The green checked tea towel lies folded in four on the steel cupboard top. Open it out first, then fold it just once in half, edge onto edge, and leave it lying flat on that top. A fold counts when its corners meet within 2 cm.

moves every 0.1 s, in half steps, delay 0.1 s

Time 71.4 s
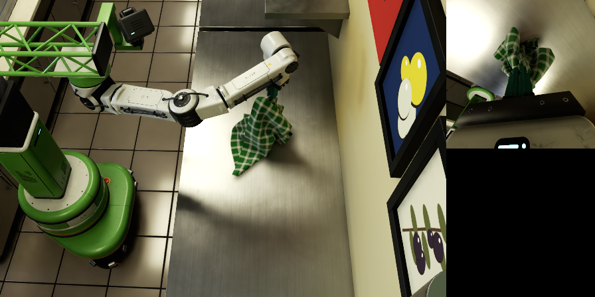C557 R531812501500600500573500431004e462773460

R499440501
hold
R500496500
hold
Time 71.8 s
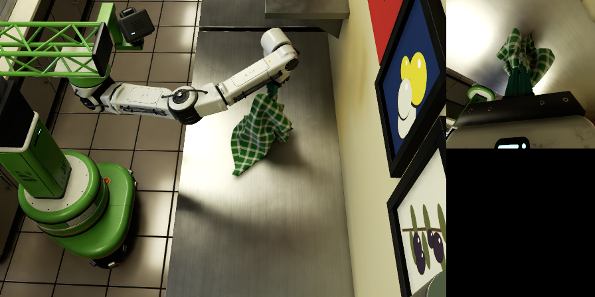C557 R531805501500600500573500431004e462769461

hold
hold
hold
hold
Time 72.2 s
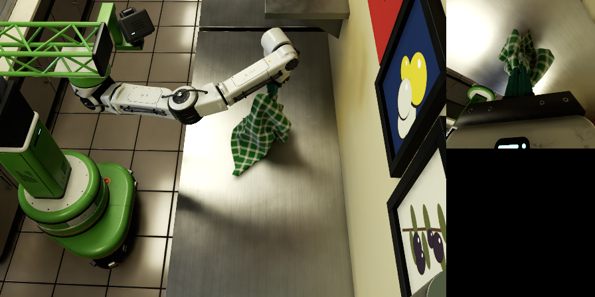C557 R531804501500600500573500431004e462769462

hold
hold
hold
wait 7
R508502482500506497500
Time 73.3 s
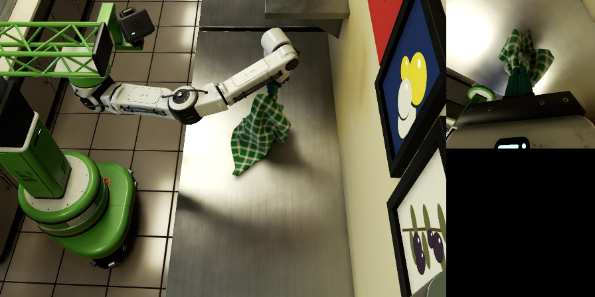C557 R531805501500600500573500431004e462769462

R518506461499512493500
R531510433499520490500
R540512414498526486500
R546516400501530483500
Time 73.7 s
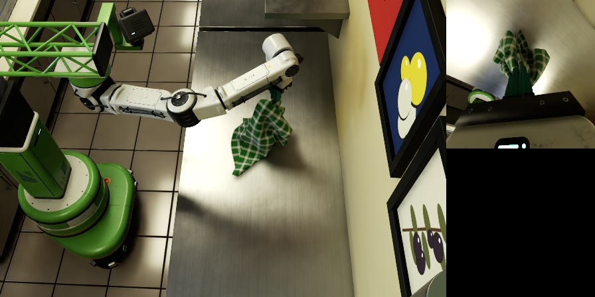C557 R536806491505600499565496424004e460770457

R546518397501532483500
R542526395501530483500
R535536399499528484500
R526546399498526486500
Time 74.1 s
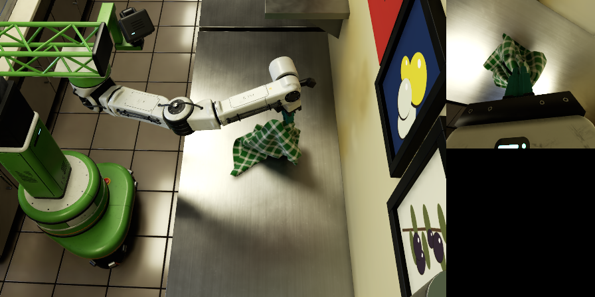C557 R545811469517599497546490412004e457773450

R523550402498524486500
R521554399499524487500
R520554402499524487500
R517556404499522487500
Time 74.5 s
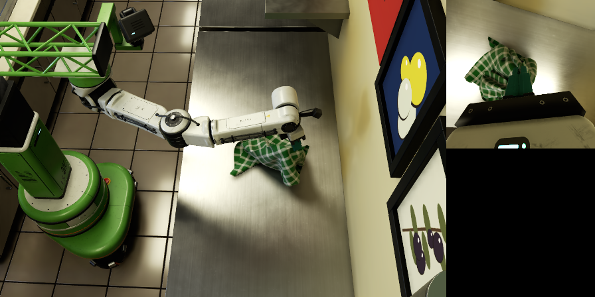C557 R550823448525597493528486405004e454780444

R515560404498522486500
R510566406496520484500
R507570411495520483500
R504570414495518483500
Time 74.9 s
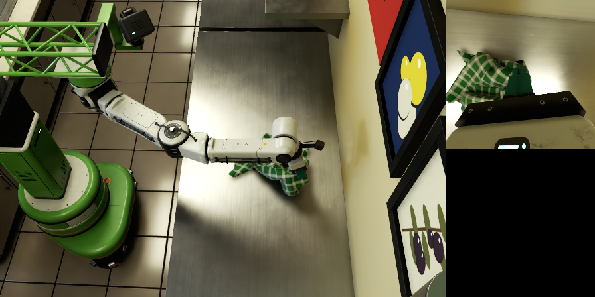C557 R553836428533593487511482402004e451788439

R503568418495518483500
R500560426495514486500
R498552436495512488500
R499542446496508490500
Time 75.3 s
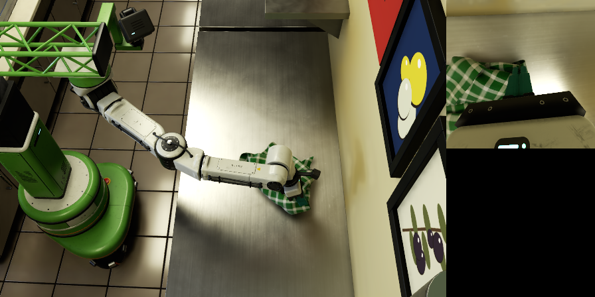C557 R554850412541589480497479402004e448796435

R499536452496506493500
R498526463496504493500
R499518476497504494526
R499508487
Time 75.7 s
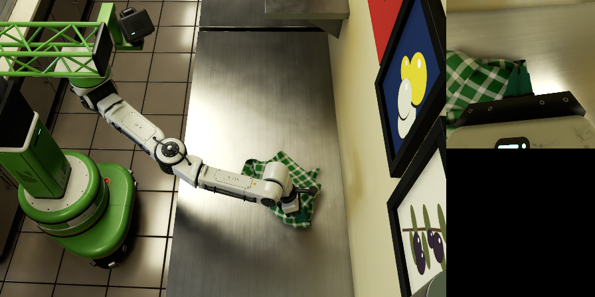C557 R554857403545586476492477403004e447800434

hold
R500502500
hold
hold
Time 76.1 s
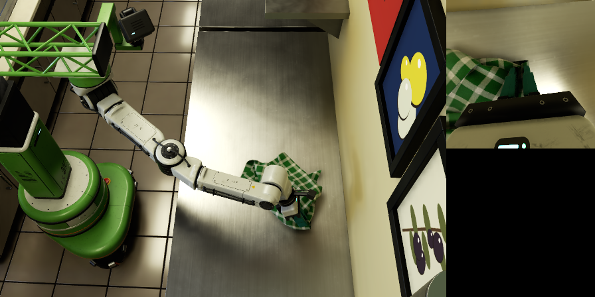C557 R554858402545586475491477403024e447801435

hold
hold
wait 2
R494484505
R488466511501500501513
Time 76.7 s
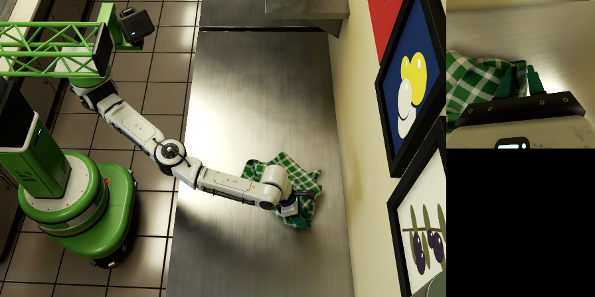C557 R554857402545586475491477403030e446800434

R480444519503500506500
R474432527505500512520
R474438527507500513500
R482458522508500512500
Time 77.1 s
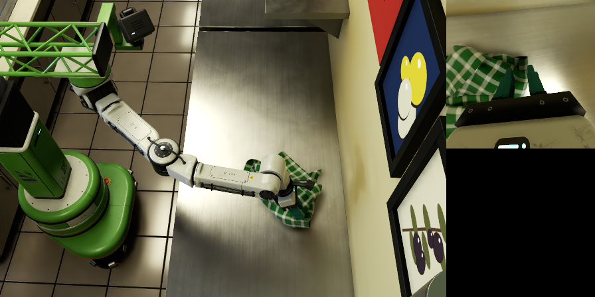C557 R549844407540589478493479403037e444792431

R491480514
R497492506
hold
hold
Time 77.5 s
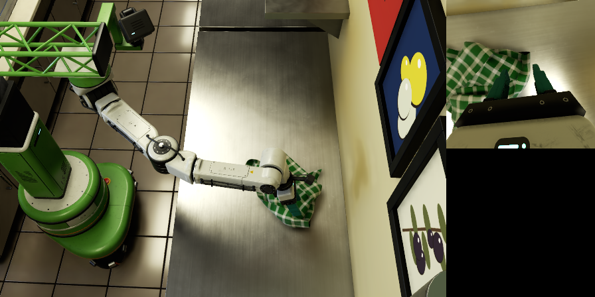C557 R548842408537591480493481402050e444790431

hold
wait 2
R503508497506508497492
R506518492512518495465
R512530486520532489500
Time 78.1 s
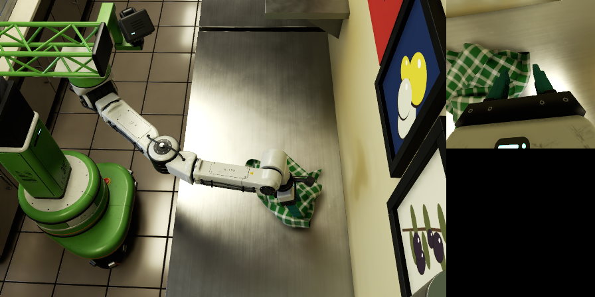C557 R548844408538591481487485402050e445792432

R515538484525540485460
R513544485523536487460
R509540489516526491460
R506536495509514495500
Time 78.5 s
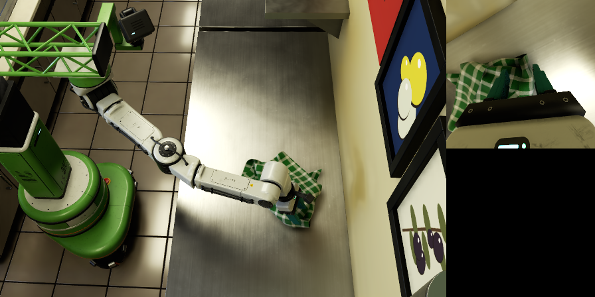C557 R551852405541590486462502407050e447798434

R501534499
R500532500
R500528500499500499490
R500522500500500500490
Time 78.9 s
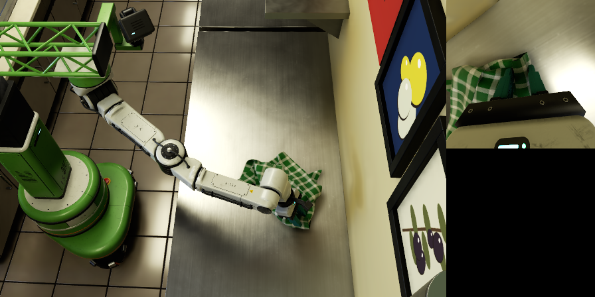C557 R552859405542590486460504408024e447802435

R499518499499500501490
R499510501499500501492
R499508501
hold
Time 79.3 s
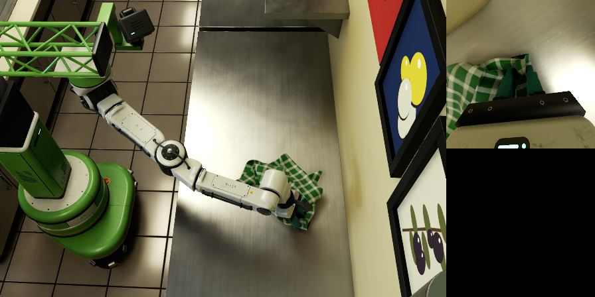C557 R551861404542590486460504408020e447802435

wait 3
R499506499
hold
R499506499500500500496
hold
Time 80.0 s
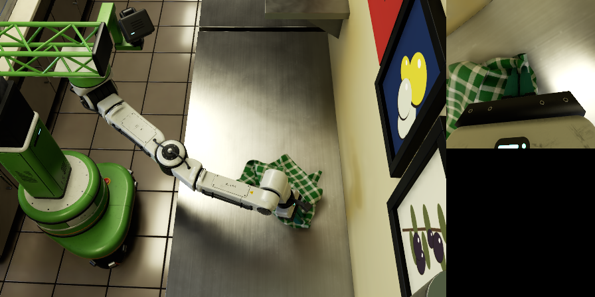C557 R552861405542590486460504408007e447803435

hold
R496506496499500501510
R495506494499500501517
R495506491
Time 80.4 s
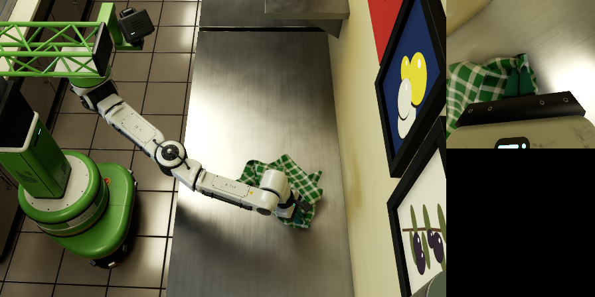C557 R551861404542589486460504408006e447803435

R495506491500500503526
R495506491
R496506493500498500526
R496506493
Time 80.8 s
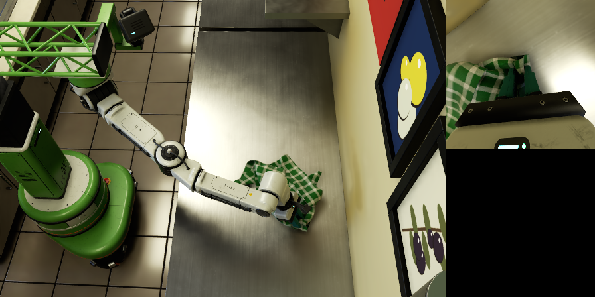C557 R551861402542590486460504408029e447803434

R496506493499500501516
R497506494
R497506494500500500509
R496506493
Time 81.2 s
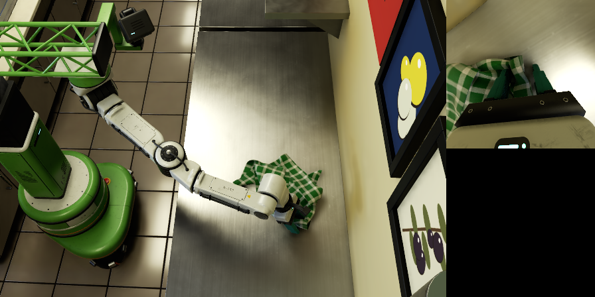C557 R550861401542590486460504408053e446803434

R496506496
R497506497
hold
hold
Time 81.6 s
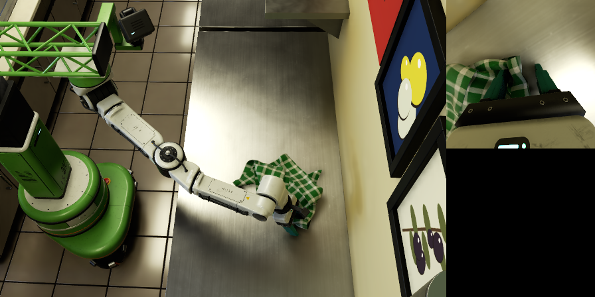C557 R549861400543589486460505408058e446803434

hold
R489506497500500506500
R476506498501500510500
R458506496502498514500
R444506495505498517500
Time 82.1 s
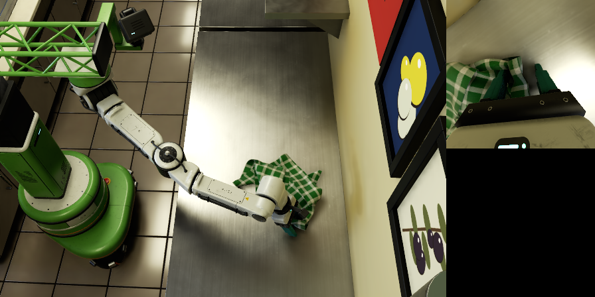C557 R547861400540591487460505408058e444802432

R437508494508500520500
R435508495508500523500
R434508496508498523500
R431508496508498523500
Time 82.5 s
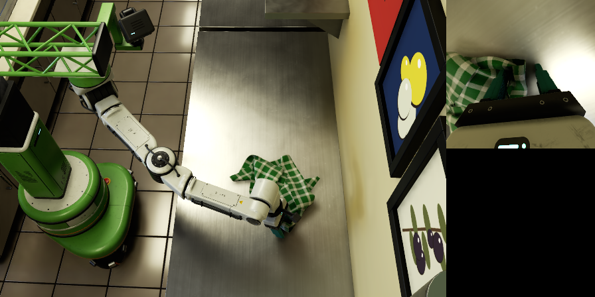C557 R534861399527596493460504409058e439801427

R429508495508498523500
R432508495508498523500
R432508495508500520500
R432506495506500519500
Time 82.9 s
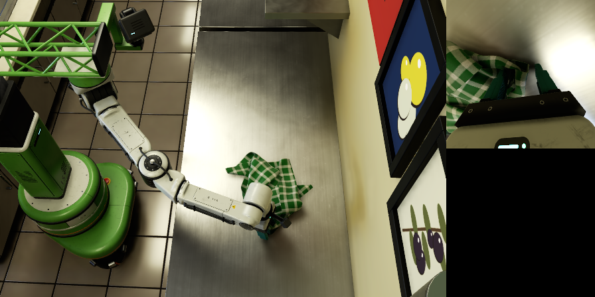C557 R520862398513599499460504408058e433800423

R432506495505500517500
R436506496504498513500
R451506497503498509500
R466506496501498507500e479508489
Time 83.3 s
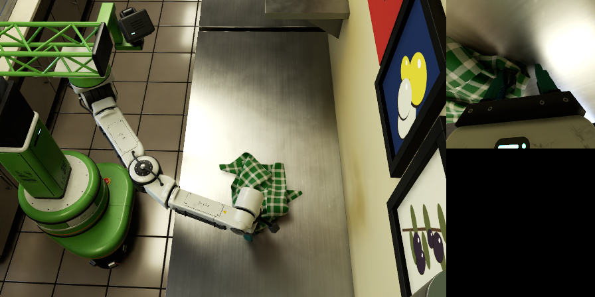C557 R508862397504600503460505409058e425800418

R483506499e492510497
hold
hold
hold
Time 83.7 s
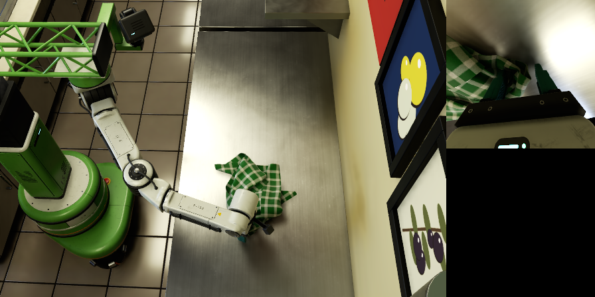C557 R505862396502600504460505408058e424801417

R496494501499500501500
R498480504
R505454512497500503500
R513436520494500503500
R515440522
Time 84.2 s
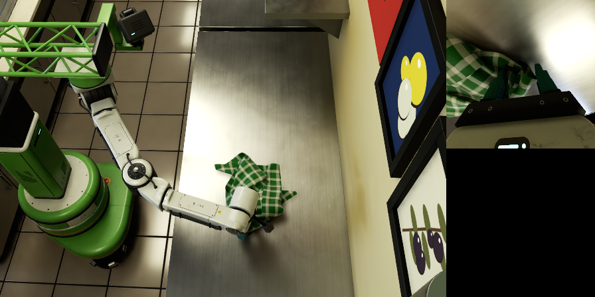C557 R505856398501600503460503409058e425797417

R514456517496500501500
R508476512
R504490504
hold
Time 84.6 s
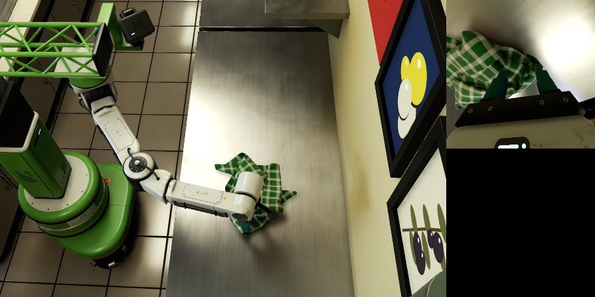C557 R508848401501600500460500409058e427793418

hold
hold
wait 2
R505490514500486500500
R514476533500470500500
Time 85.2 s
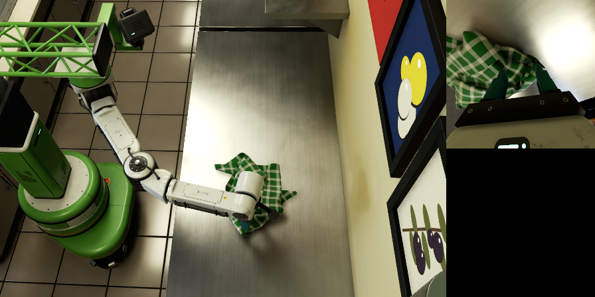C557 R508848402501600500463500407058e427793418

R528462556500450500500
R536456573500432500497
R538464585500418500500
R535482585500412500500
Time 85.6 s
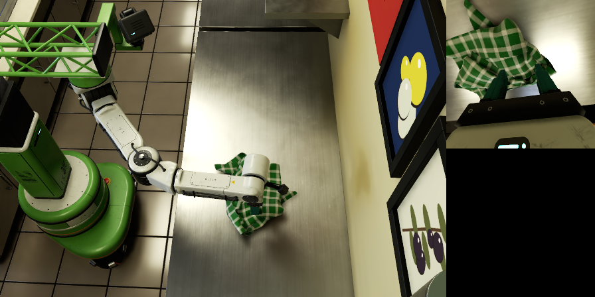C557 R515840417501600500509500400058e432788422

R534496583500408500495
R534504583500406500495
R534508580500404500500
R534508580500406500497
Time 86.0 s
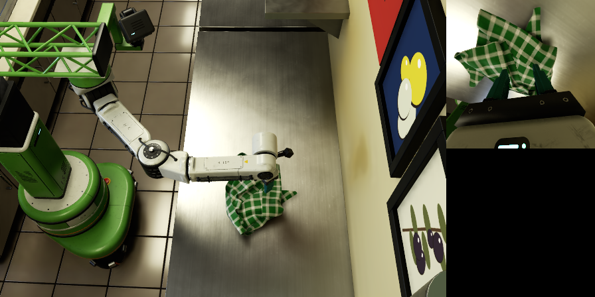C557 R522840434500600500570500429050e440788427

R534506580500406500500
R531506578500410500500
R523506560500430500500
R516504540500452500500
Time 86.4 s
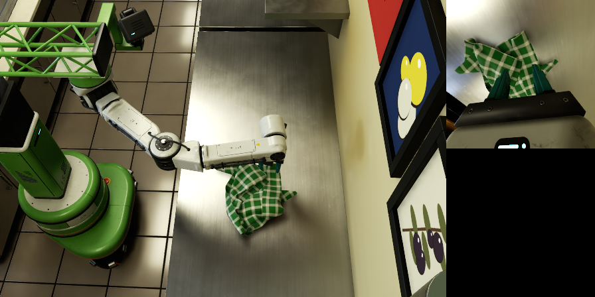C557 R528842450500600500599500483047e447789434

R508502520500476500500
hold
hold
R501516513500500500495
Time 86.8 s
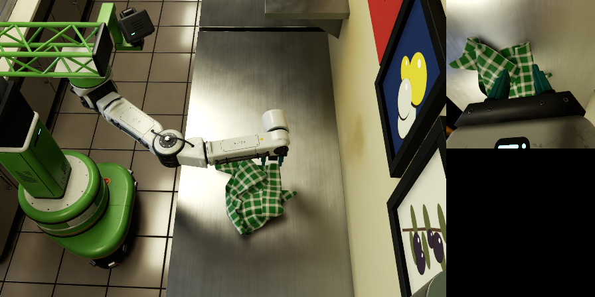C557 R529842452500600500600500493047e448789436

R500536527500500500489
R501558540
R501566540
R500562527
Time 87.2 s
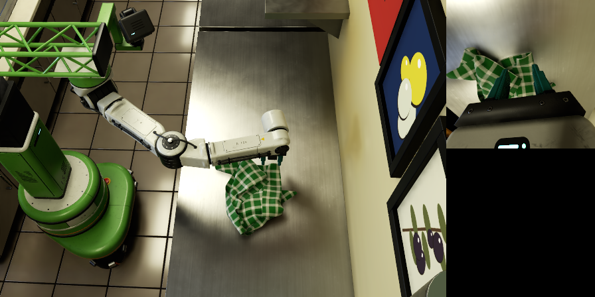C557 R529853459500600500600500494040e450795437

R500550511
R500536503
R500524500
R499512499
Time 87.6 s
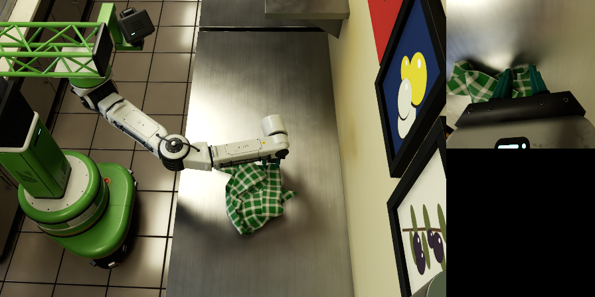C557 R529861461500600500600500493036e450799438

hold
hold
R500500500500500500464
hold
hold
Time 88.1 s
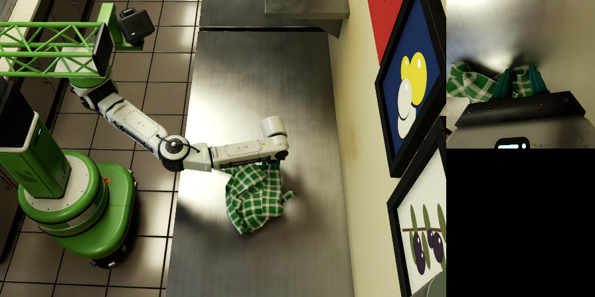C557 R529862460500600500600500493033e450800438

R499498501
hold
hold
hold
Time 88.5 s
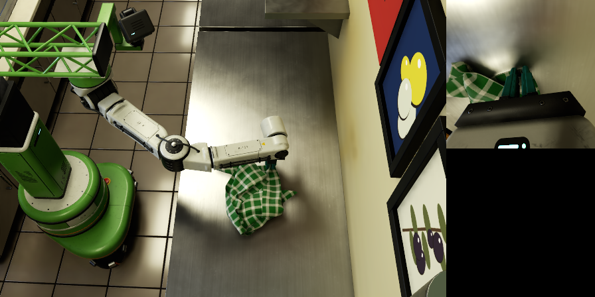C557 R529862461500600500600500494010e450799438

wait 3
R500490500500498500500
R500476503500494500500
R501456504500490500500
R501442507500484500500
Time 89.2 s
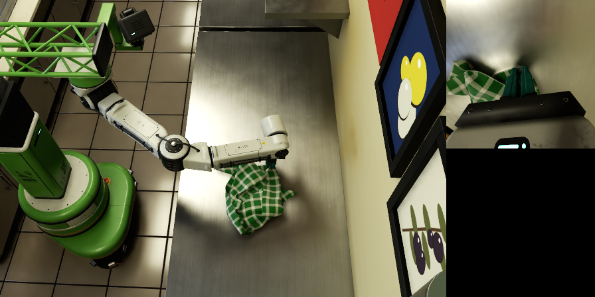C557 R529859461500600500600500497010e450797438

R497426517500474500500
R492416527501464501500
R489408532500456500500e500460503
R486404538500450500500
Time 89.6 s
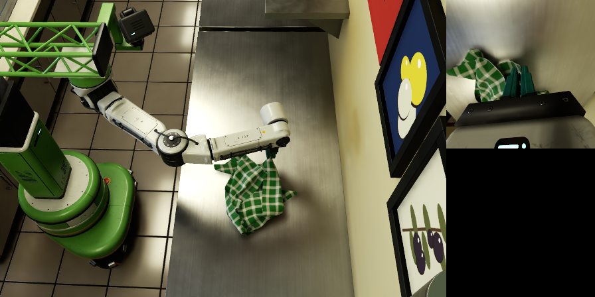C557 R528843465500600500598500518009e451788438

R480404540500446500500
R476408547501442501500
R468418554501438501500
R461426564500436500500e497452508
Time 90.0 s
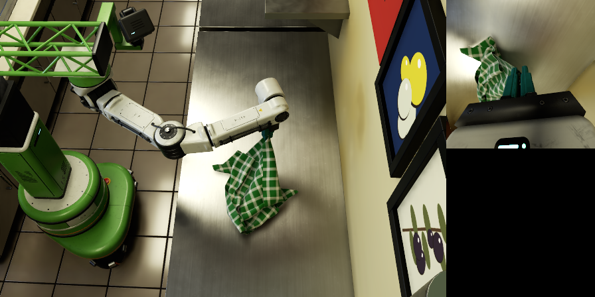C557 R524823474500600500583500556009e450779439

R455434566500436500500e494448508
R455440564500438500500e495454510
R466456551501452501500
R476470536501468501500
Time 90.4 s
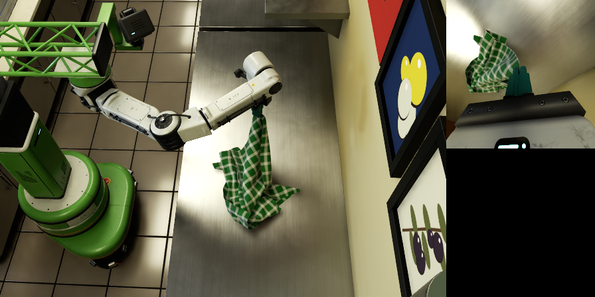C557 R515810487500600500550500587003e449770441

R487484518500482500500
R496494504500494500500
R500500500
hold
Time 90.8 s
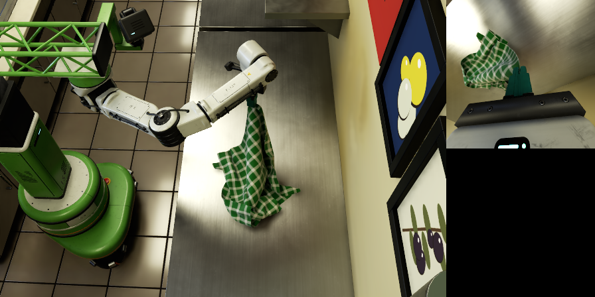C557 R513807490500600500540500592003e449769442

hold
hold
hold
hold
